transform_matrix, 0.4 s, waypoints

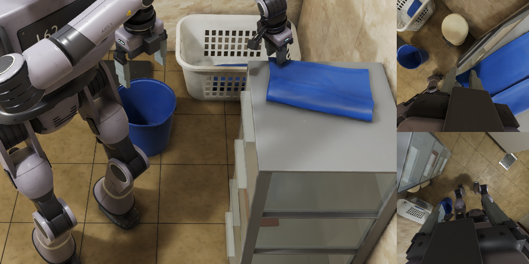R 335 61 440, 0 0 -100, 0 -100 0, 94. L 386 512 232, 4 24 -97, 99 -17 0, 34. Camera 1005 -475 1258, -43 47 -77, 71 70 3
right matrix: 1.000 0.000 0.001 0.335 0.000 -1.000 0.001 0.061 0.001 -0.001 -1.000 0.440; gripper: 0.094
left matrix: 0.164 0.986 0.038 0.386 0.955 -0.169 0.243 0.512 0.246 -0.004 -0.969 0.232; gripper: 0.034

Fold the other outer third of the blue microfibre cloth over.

right matrix: 1.000 0.000 0.001 0.336 0.000 -1.000 0.000 0.062 0.001 0.000 -1.000 0.440
left matrix: 0.167 0.985 0.032 0.397 0.955 -0.170 0.241 0.497 0.243 -0.010 -0.970 0.229
